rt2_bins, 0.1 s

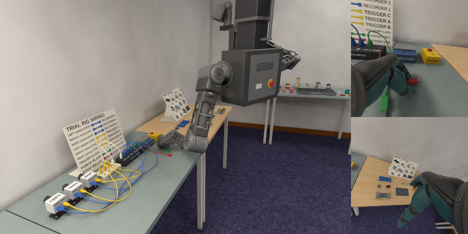R 399 -352 552, 0 0 -100, 100 0 0, 96, tips 15 -12 123, 21 106 124, 4 106 125, -13 107 122. L 499 242 14, 46 -46 -76, -74 -68 -3, 14, tips 16 -26 124, 15 -67 125, 6 -43 74, -10 -40 66. Base. Camera -694 1004 681, 77 -56 -30, -60 -80 -4

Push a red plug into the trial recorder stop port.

0 128 128 128 128 128 128 0 128 128 128 128 128 128 128 128 128 128 128 128 128 128 128 128 128 128 229 128 125 128 128 131 128 128 128 128 128 128 128 128 128 128
